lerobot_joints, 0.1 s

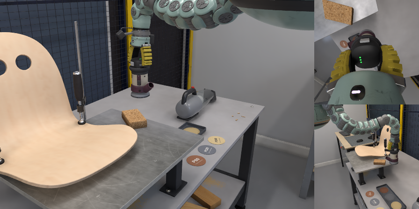R joints 6 14 -29 15 -36 -38 84, 601 224 365, -6 8 -100, 85 52 -1, 56. Torso joints 836. Camera -492 372 631, 91 -18 -37, -19 -98 1
{"j1.pos": 6.0, "j2.pos": 14.4, "j3.pos": -28.8, "j4.pos": 14.5, "j5.pos": -35.9, "j6.pos": -37.7, "j7.pos": 83.7, "grip.pos": 64, "t1.pos": 835.9}

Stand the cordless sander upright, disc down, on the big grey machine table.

{"j1.pos": 13.4, "j2.pos": 17.3, "j3.pos": -27.7, "j4.pos": 10.6, "j5.pos": -26.2, "j6.pos": -35.4, "j7.pos": 86.0, "grip.pos": 53, "t1.pos": 834.5}
